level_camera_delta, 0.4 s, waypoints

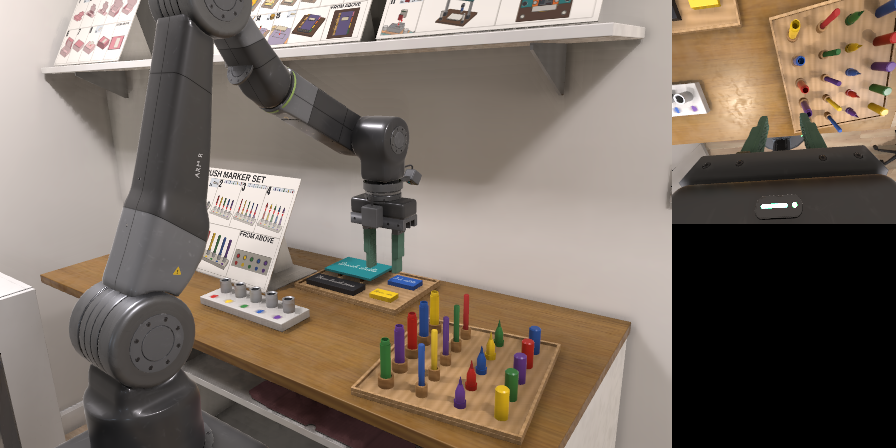R 72 339 939, -1 100 0, 78 1 -63, 44. Base. Camera 529, -1 27 96, 100 4 0

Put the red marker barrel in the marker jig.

R545540488500500499500 B500500500
